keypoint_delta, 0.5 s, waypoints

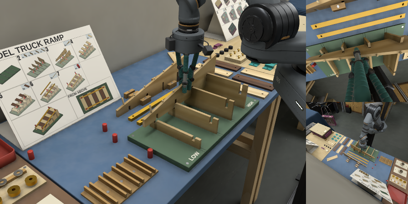R 110 482 939, 0 100 0, 16 0 99, 15. Base. Camera 572, 0 50 87, 100 0 0

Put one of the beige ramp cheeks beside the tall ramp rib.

R500529501502499513497499483 B500500500
